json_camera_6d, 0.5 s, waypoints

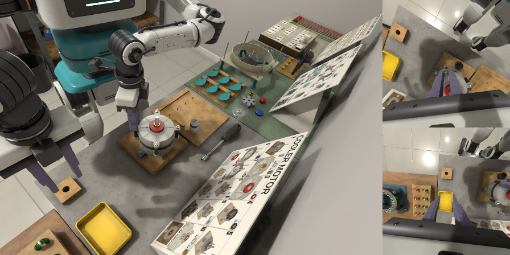R -268 107 458, -13 63 76, 69 -50 53, 39. L -176 -12 674, -13 63 77, 3 -77 64, 16. Base. Camera 654, 13 -63 -76
{"right": {"position": [-0.268, 0.107, 0.458], "rotation": [-0.715, -0.594, 0.368, 0.687, -0.499, 0.529], "gripper": 0.039}, "left": {"position": [-0.176, -0.012, 0.674], "rotation": [-0.991, -0.105, -0.083, 0.028, -0.770, 0.637], "gripper": 0.016}, "base": [0.000, 0.000, 0.000]}

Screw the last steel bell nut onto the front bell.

{"right": {"position": [-0.268, 0.107, 0.458], "rotation": [-0.715, -0.594, 0.368, 0.686, -0.499, 0.529], "gripper": 0.039}, "left": {"position": [-0.176, -0.012, 0.674], "rotation": [-0.991, -0.071, -0.113, -0.017, -0.773, 0.635], "gripper": 0.000}, "base": [0.000, 0.000, 0.000]}
